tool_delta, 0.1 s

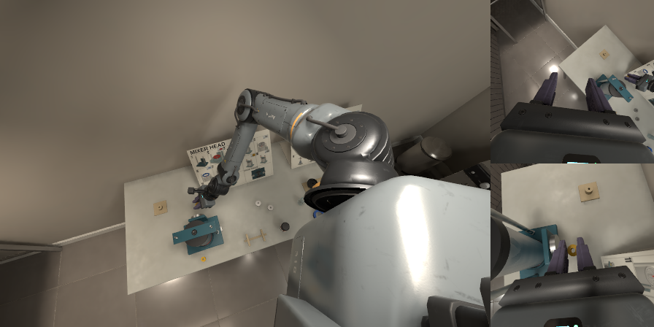R -233 906 227, -60 78 -16, -28 -2 96, 20. L -346 542 -184, -49 81 33, 56 0 83, 55. Camera 1050, 0 90 44, 100 0 0

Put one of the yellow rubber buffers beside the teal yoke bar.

R513471457500500500498 L500500500500500500500
